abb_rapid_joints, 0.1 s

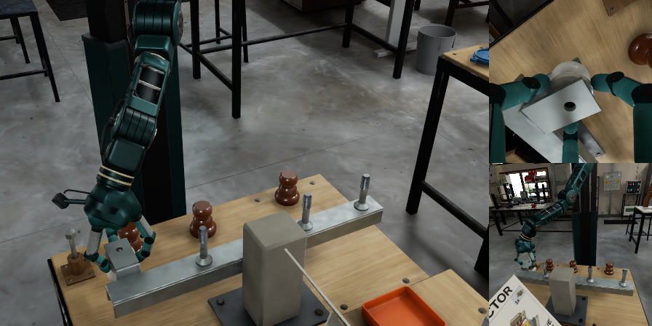R joints 52 37 39 -27 -43 -136, 385 -447 137, 0 0 -100, -16 99 0, 53, tips 0 -35 152, 30 17 152, -30 17 152. Torso joints 823. Base. Camera 1074 -874 878, -55 62 -56, 74 67 1
MoveAbsJ [52.0,36.8,39.2,-27.2,-43.0,-136.4], vmax, fine, tool0;
g_MoveTo 52.7;
Set_thumb [0.0,-35.0,151.7];
Set_index [29.8,17.2,151.6];
Set_middle [-29.9,17.2,151.7];
Set_torso [823.4];
Set_base [0.0,0.0,0.0];

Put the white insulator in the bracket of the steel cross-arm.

MoveAbsJ [51.9,35.7,43.4,-26.3,-46.1,-137.4], vmax, fine, tool0;
g_MoveTo 54.3;
Set_thumb [0.0,-35.9,151.7];
Set_index [30.0,17.3,151.3];
Set_middle [-30.8,18.2,151.7];
Set_base [0.1,0.0,0.0];
